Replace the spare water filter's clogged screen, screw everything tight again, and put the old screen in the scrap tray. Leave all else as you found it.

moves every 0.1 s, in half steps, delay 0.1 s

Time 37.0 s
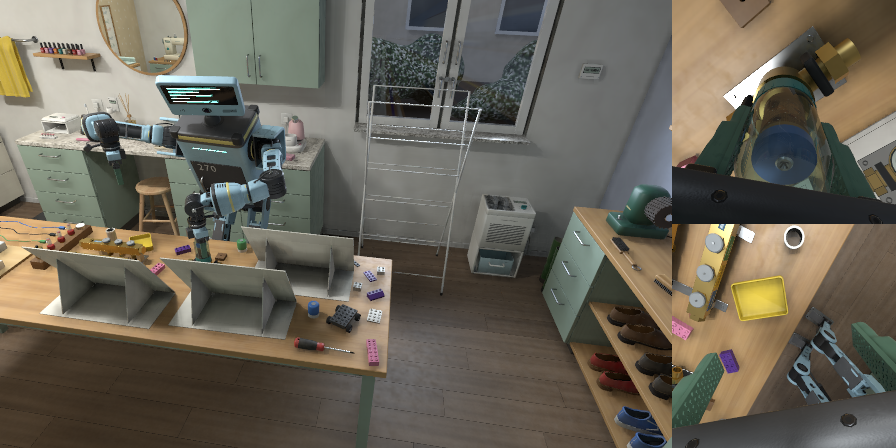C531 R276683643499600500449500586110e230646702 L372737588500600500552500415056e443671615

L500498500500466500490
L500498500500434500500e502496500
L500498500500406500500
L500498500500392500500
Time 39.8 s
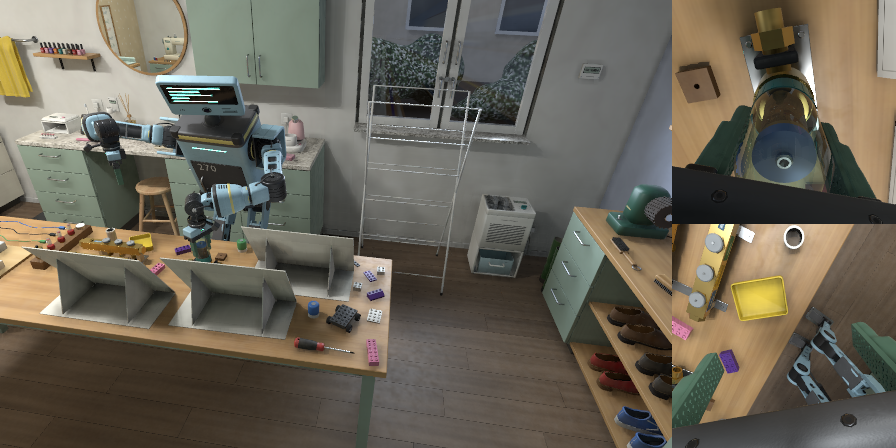C531 R276683643499600500449500586110e230646702 L372736588500600500464500407056e443675615

L500498498500446500500
L500496500500462500500
L500494500500468500500
L500492500500482500500
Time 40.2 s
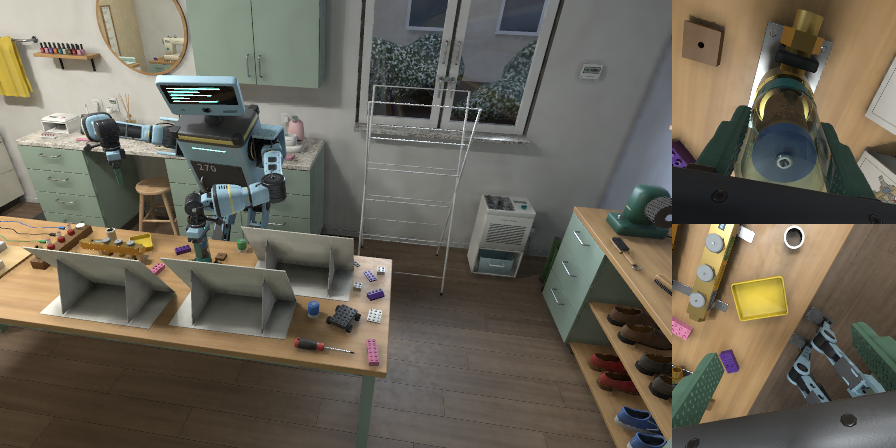C531 R276683643499600500449500586110e230646702 L372736588500600500497500400056e444676615

L500492500500494500500
hold
hold
L500490500
L500488500
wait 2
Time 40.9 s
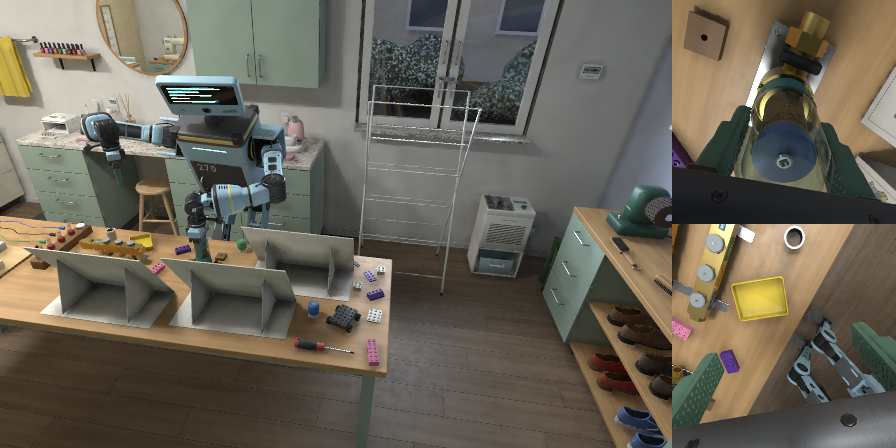C531 R276683643499600500449500586110e230646702 L372736588500600500500500400056e444676615

L500492500
L502496500500500500518
hold
hold
hold
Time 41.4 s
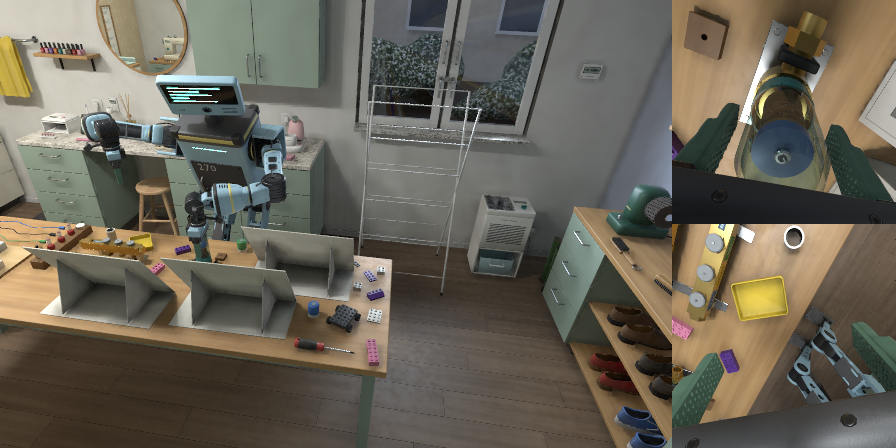C531 R277683643499600500449500586110e230646702 L372735587500600500500500400074e444675615

L500504500500504500500
L500504500500516500500e500494498
L500506502500532500500
L500504502500560500500
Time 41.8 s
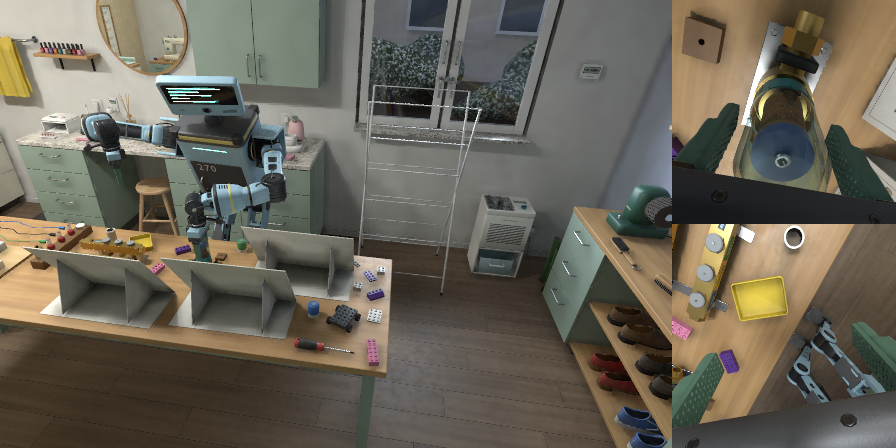C531 R276683643499600500449500586110e230646702 L372736587500600500491500400074e444675615

L498500500500582500500
L500500500500596500500e498494500
L500500500500600500500
L500498498500602500500
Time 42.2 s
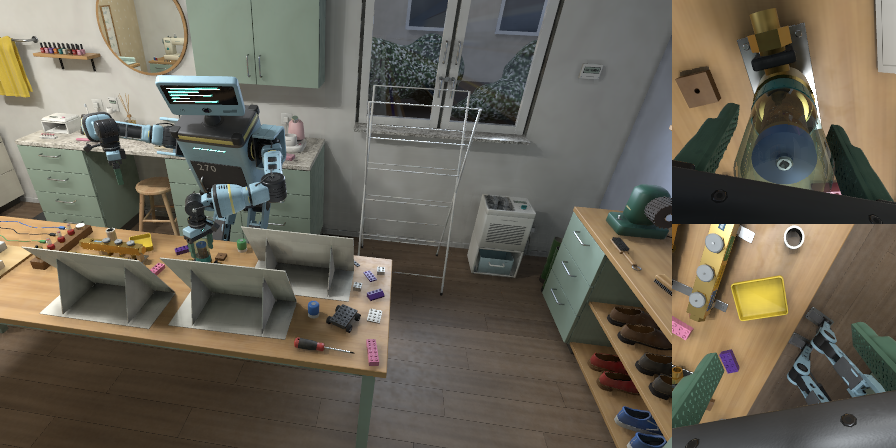C531 R276683643499600500449500586110e230646702 L372736587500600500435500424074e444675615

L500502500500604500500e500494498
L500500500500604500500
L500498500500604500500
L500498500500604500500
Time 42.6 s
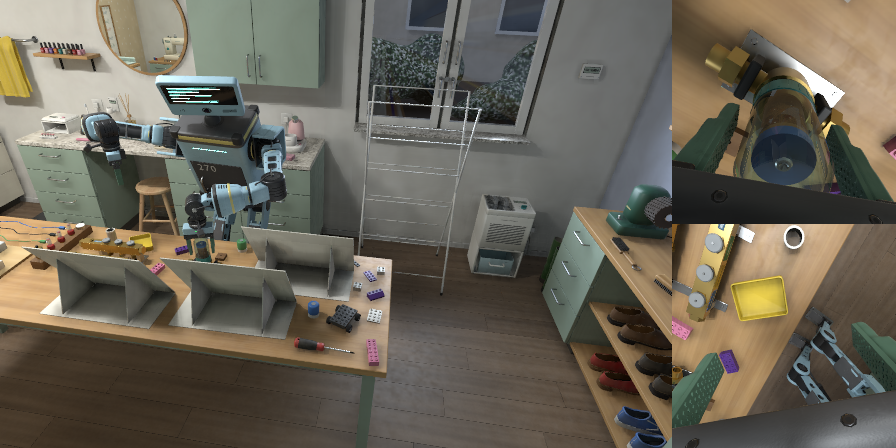C531 R276683643499600500449500586110e230646702 L372736587500600500400500491074e444673615

L500500500500604500500e500494500
L500502500500604500500
L500500498498604500500
L500500500498604500500e500494500
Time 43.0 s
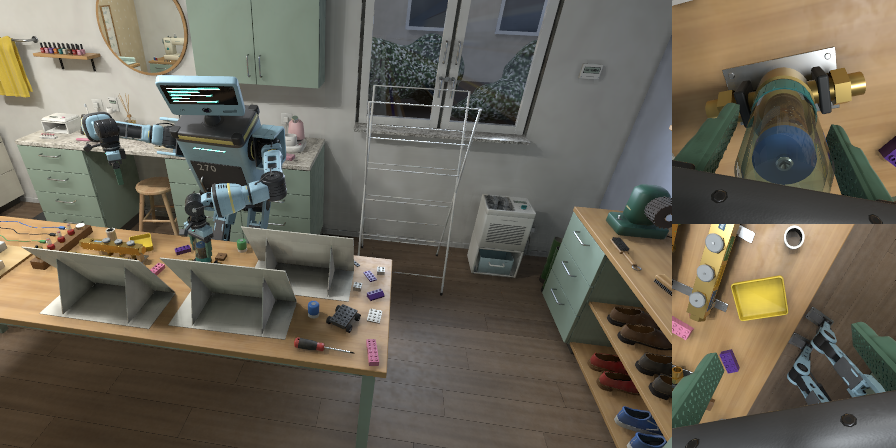C531 R276683643499600500449500586110e230646702 L372736587500600500429500570074e444673615

L500500500500604500500
L500500500500604498500
L500502500500604500500
L498500500500606500500e500494498
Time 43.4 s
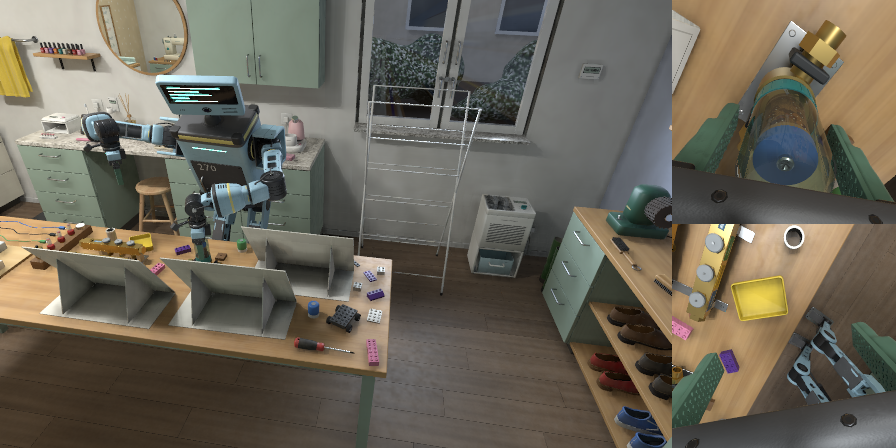C531 R276683643499600500449500586110e230646702 L372736587500600500488500599074e443673615

L500500502500604500500
L500498502500604500500
L500498500498604500500e500494500
L500502498498604500500
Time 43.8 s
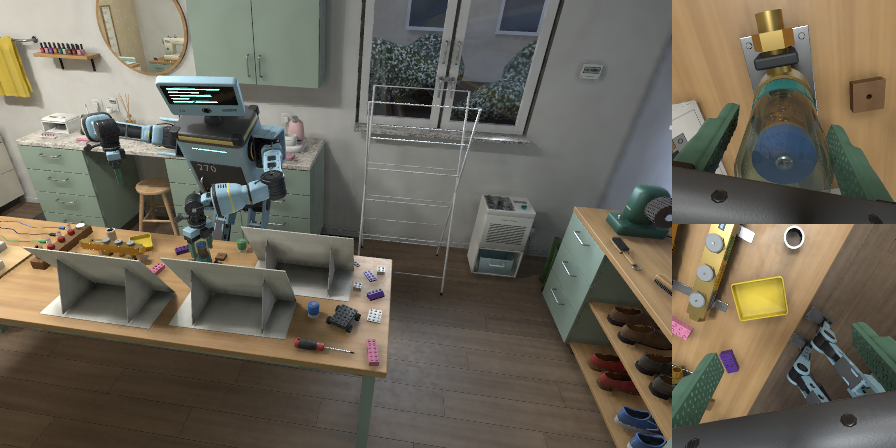C531 R276683643499600500449500586110e230646702 L372736588500600500561500579074e443672615

L500500498500604500500
L500500500500604500500e498496500
L500500500500604500500
L500500500500604500500
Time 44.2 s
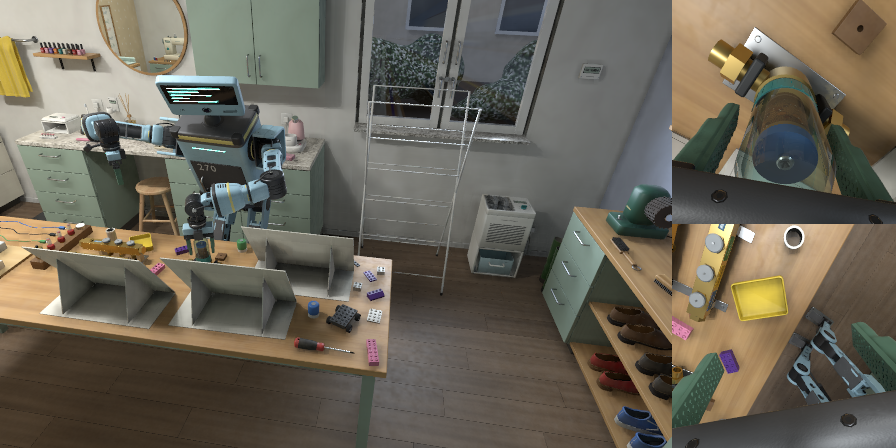C531 R276683643499600500449500586110e230645702 L372736587499600500600501504074e443671615

L500502502500602500500
L500498502498604500500e502494498
L500500502498602500500
L500500500500584500500
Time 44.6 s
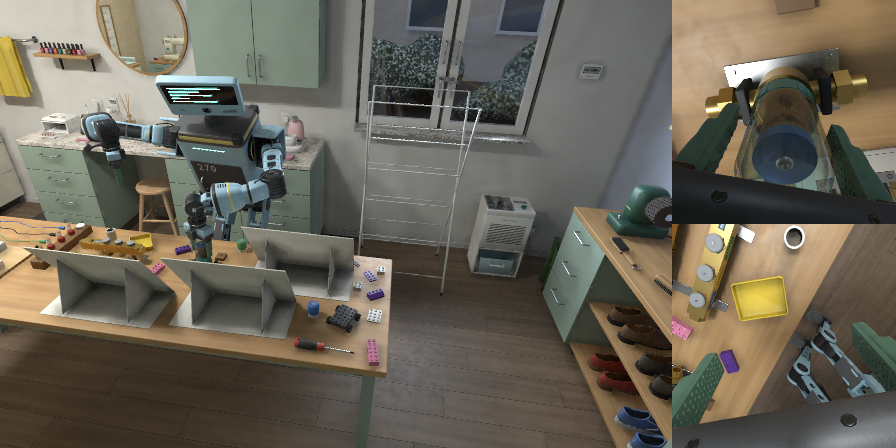C531 R276683643499600500449500586110e230646702 L372737588499600500575500434074e443671615

L500496498500562500500
L500500500500534500500
L500500500
hold
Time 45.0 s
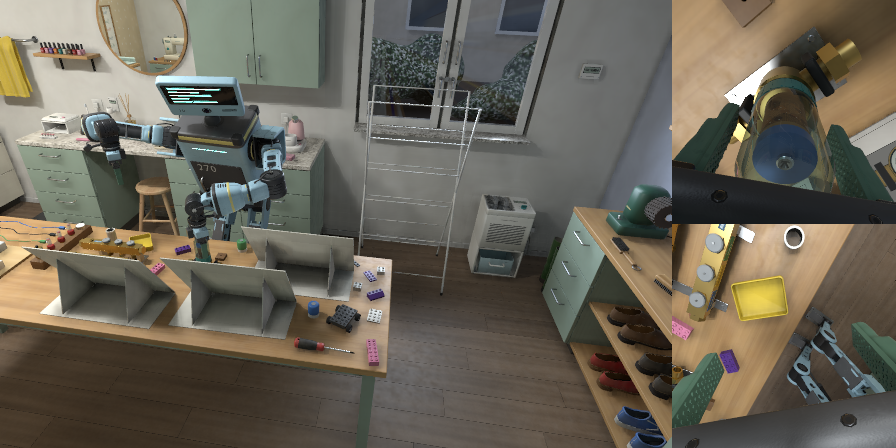C531 R276683643499600500449500586110e230646702 L372736588499600500552500415074e443671615

hold
L500500500500500500460
L500500500500500500460
L500500500500500500460
L500500500500500500460
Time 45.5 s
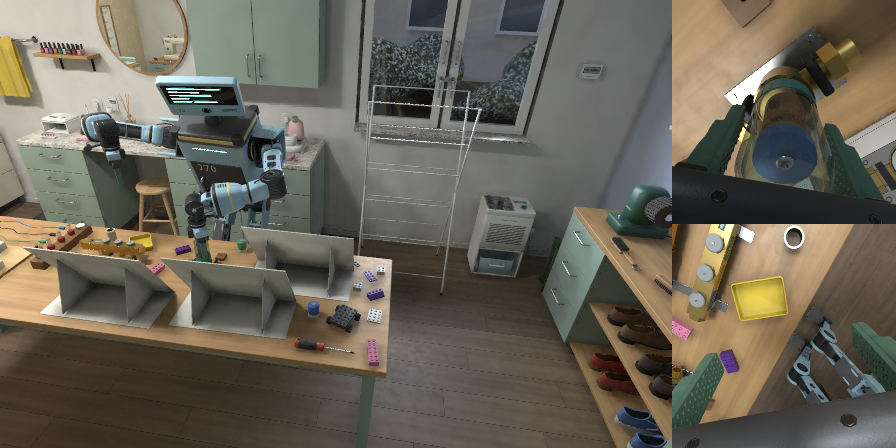C531 R276683643499600500449500586110e230646702 L372736588499600500552500415058e443671615

L500500500500500500490
L500500500500500500490
L500500500500492500490
L500498500500476500500e498492500
L500498500500450500500
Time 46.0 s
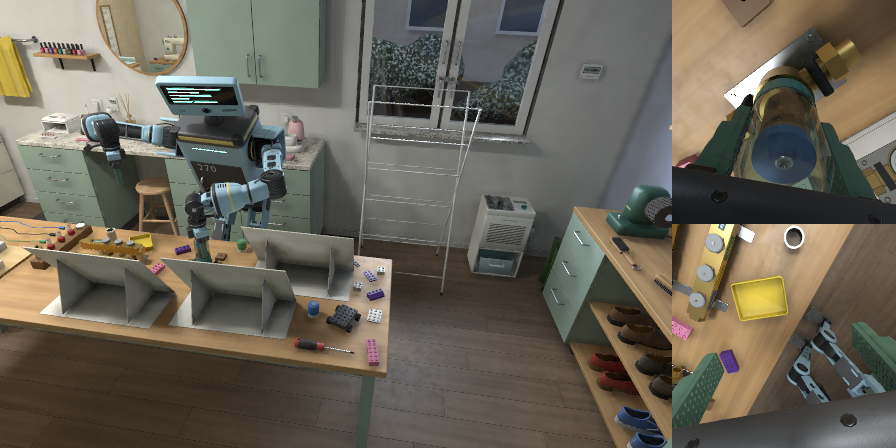C531 R276683643499600500449500586110e230646702 L372736588499600500556500417056e443671615

L500498500500418500500
L500498500500396500500
L500498500500390500500e500498500
L500498500500390500500
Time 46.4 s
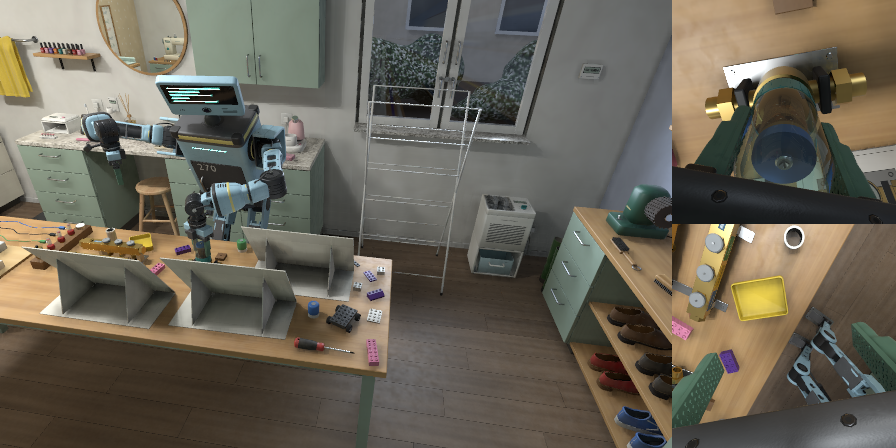C531 R276683643499600500449500586110e230646702 L372736588500600500590500456056e443671615

L498498500500390500500
L498498500500390500500e500500500
L498498500500390502500
L498498500500388502500
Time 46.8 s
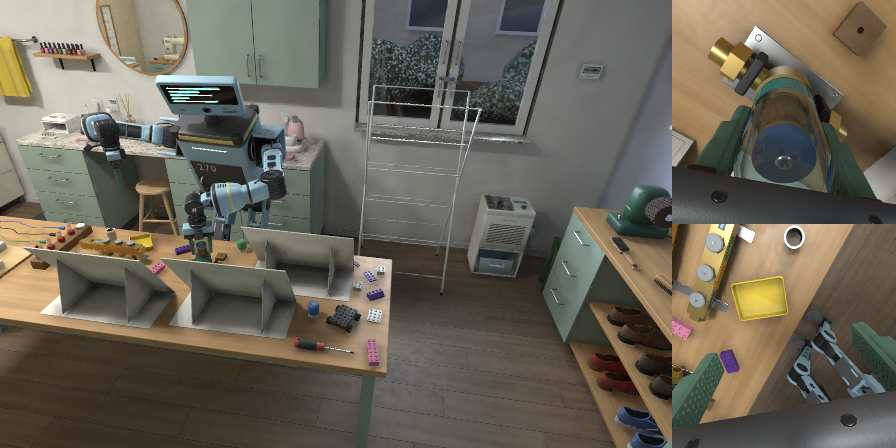C531 R277683643499600500449500586110e230646702 L372736588500600499593500536056e443671615

L498498498500390502500e500500500
L498500498500390502500
L498500498500390502500
L498500498500388502500e502500500
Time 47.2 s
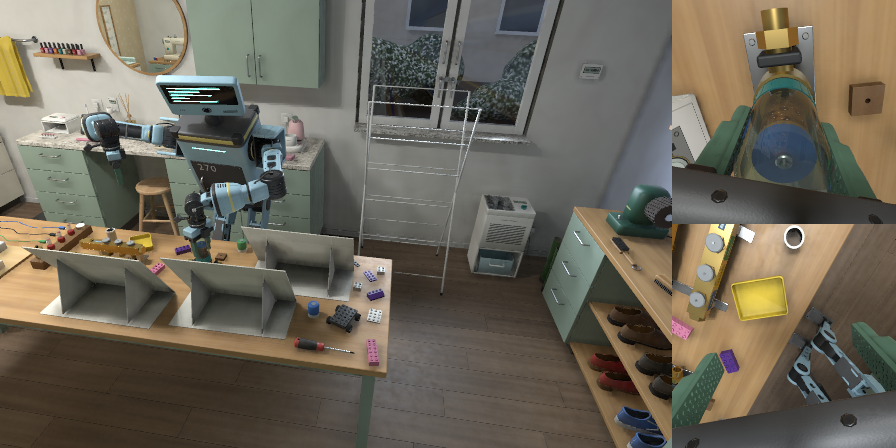C531 R277683643499600500449500586110e230646702 L372736588500600500538500592056e443672615

L498500500500390502500
L498500500500390502500
L498500500500390502500
L498500500500388502500e502500502
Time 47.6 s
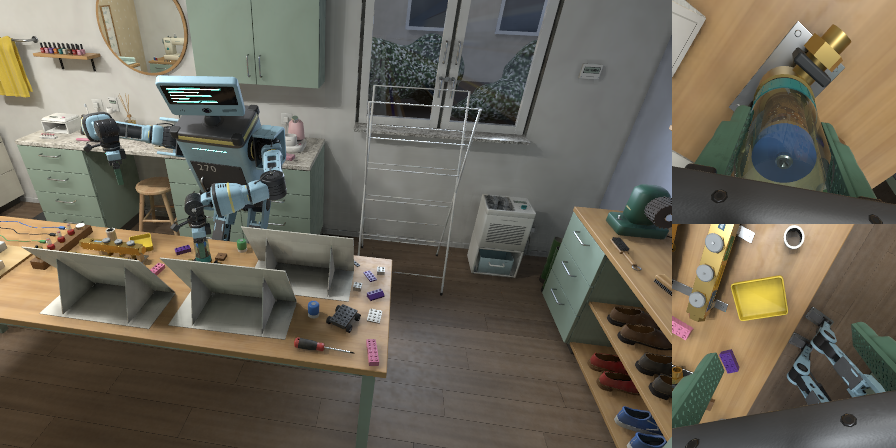C531 R276683643499600500449500586110e230646702 L372736588501600500458500591056e443672615

L500500500500390502500
L500500500500390500500
L500500498500390500500e502504500
L500500498498390500500
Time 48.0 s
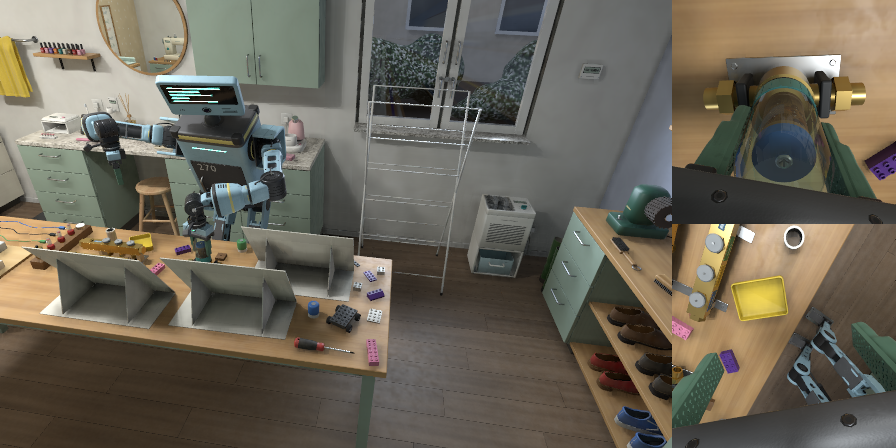C531 R276683643499600500449500586110e230646702 L372736588500600500405500531056e443673615

L500500498498388500500
L500500500500388500500e500502502
L500500500500390500500
L500500500500390500500
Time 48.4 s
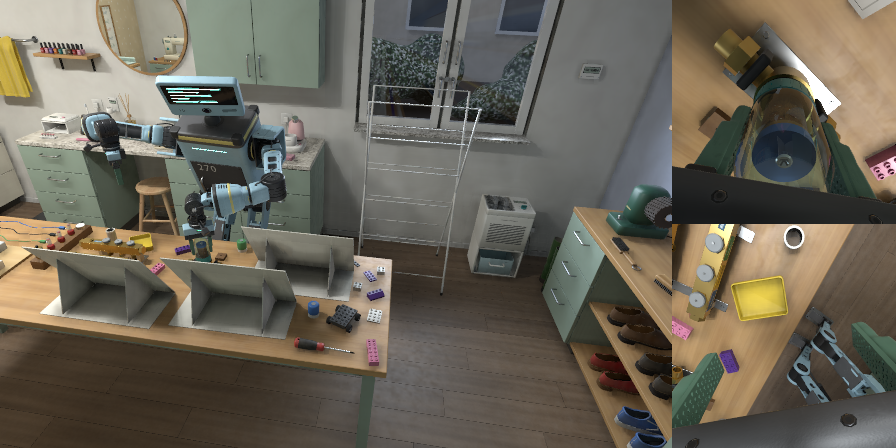C531 R276683643499600500449500586110e230646702 L372736588500600500412500452056e443674615

L500500498500388500500e502502500
L500500498500406500500
L502500500500434500500
L502498500500456500500
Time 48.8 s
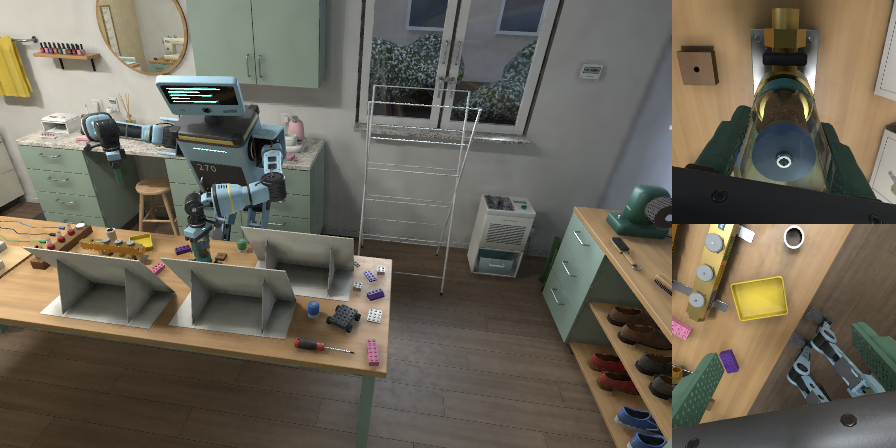C531 R276683643499600500449500586110e230646702 L372736588500600500471500404056e443674615

L502494500500464500500
L502494500500474500500
hold
L502494500500496500500
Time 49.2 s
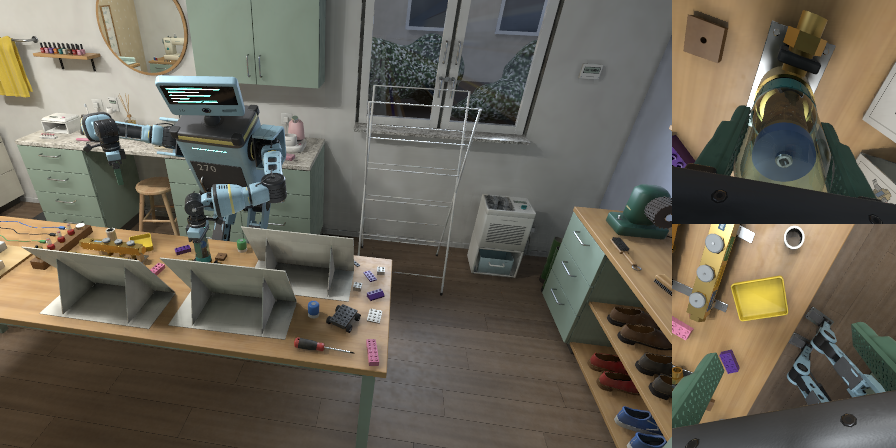C531 R276683643499600500449500586110e230646702 L372736588500600500498500400056e444675615

hold
hold
L502490500
L502488500
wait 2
L502492500
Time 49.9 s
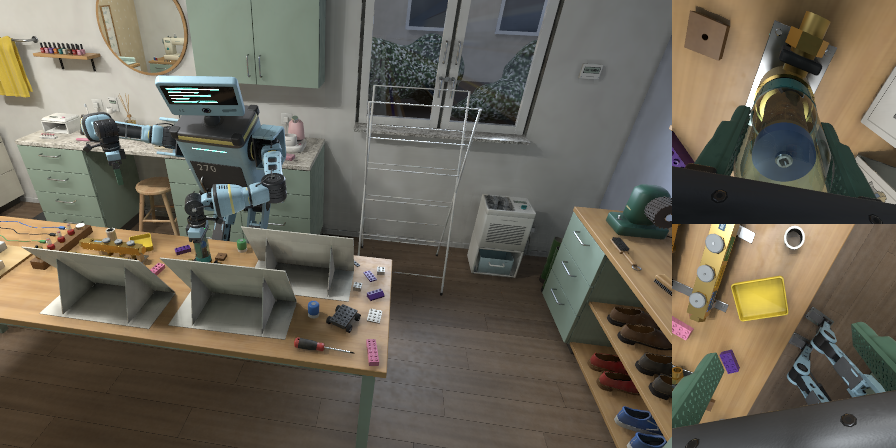C531 R276683643499600500449500586110e230646702 L372736588500600500500500400056e444675615

L500494500500502500518
hold
hold
L500502500
L500502500500502500500
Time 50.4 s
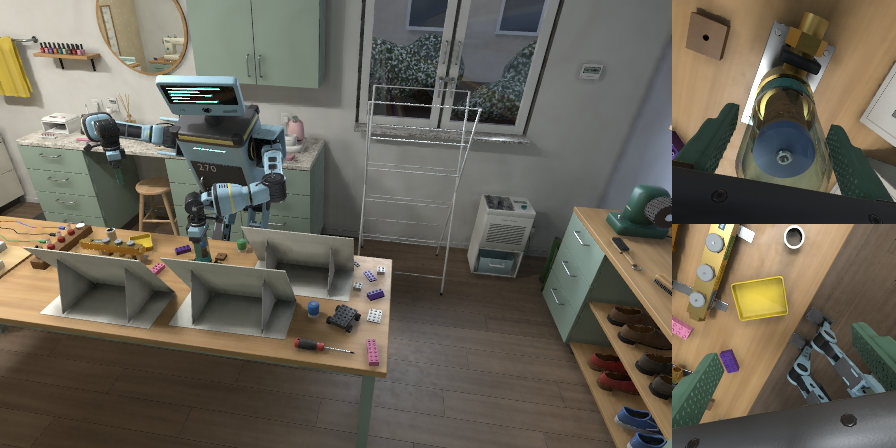C531 R277683643499600500449500586110e230646702 L372735588500600500499500400074e444675615

L500504500500516500500
L500504500500534500500e500494500
L500504500500560500500
L500500500500582500500
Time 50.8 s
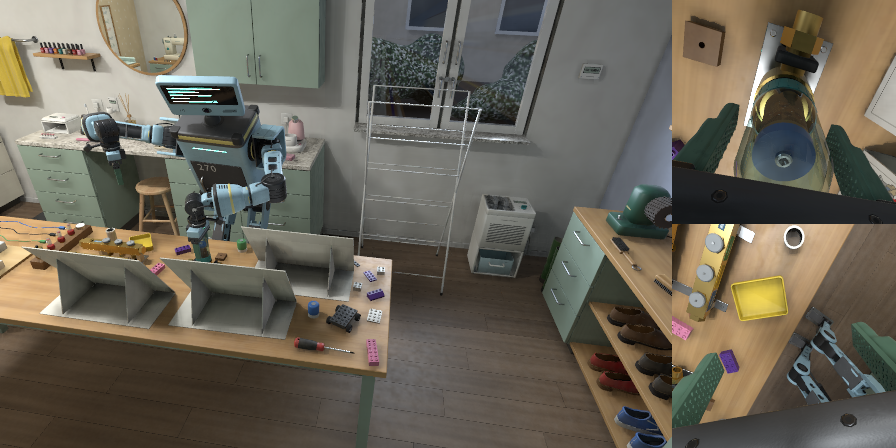C531 R276683643499600500449500586110e230646702 L372736588500600500487500401074e444675615

L500500500500596500500
L500498500500602500500e500492498
L500500500500604500500
L500498500500604500500
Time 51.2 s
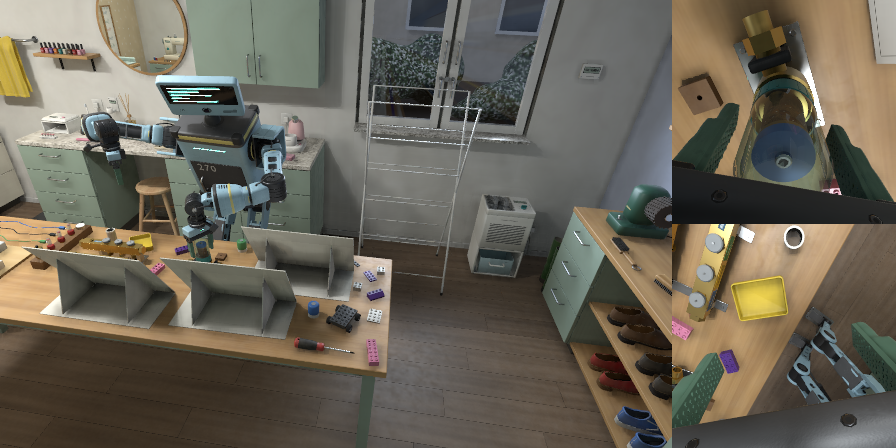C531 R276683643499600500449500586110e230646702 L372736587500600500428500430074e444674615

L500498500500604500500e500494500
L500500500500604500500
L498500500500604500500
L500500500500604500500e500494500
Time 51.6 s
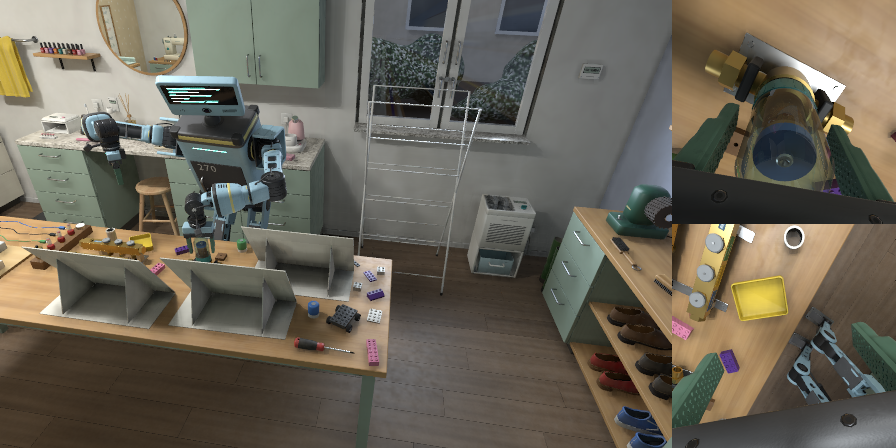C531 R276683643499600500449500586110e230646702 L372736587500600500400500500074e444673615

L500500500500604500500
L500500500500604500500
L500502500500604500500e500496500
L500500498498604500500
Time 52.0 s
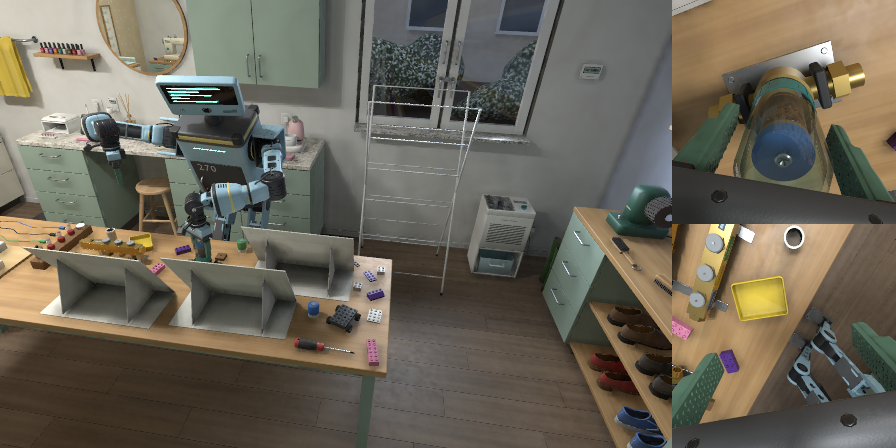C531 R276683643499600500449500586110e230646702 L372736588500600500429500570074e443673615

L500498498500604500500
L500500500500604500500
L500500500500604500500e500494500
L500500500500604500500
